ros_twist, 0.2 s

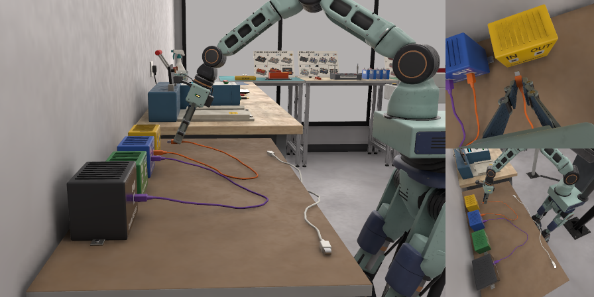R 692 -234 933, 41 0 -91, -2 -100 0, 16. Base. Camera 607 1280 1244, -4 -97 -23, -100 4 0

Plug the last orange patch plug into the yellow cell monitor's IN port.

twist: {linear: {x: 0.071, y: 0.006, z: -0.015}, angular: {x: 0.00, y: 0.00, z: 0.10}}
gripper: {position: 0.000}
cmd_vel: {linear: {x: 0.000, y: 0.000}, angular: {z: 0.00}}
